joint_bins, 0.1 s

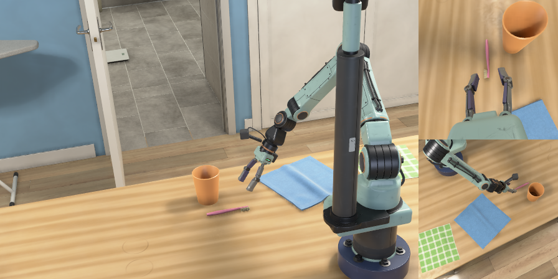R joints 12 51 36 113 -9 19 94, 329 225 86, -6 59 -81, 98 18 5, 41. Camera -1066 574 993, 87 -16 -47, -21 -97 -7

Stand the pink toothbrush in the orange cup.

128 133 128 129 128 121 131 115
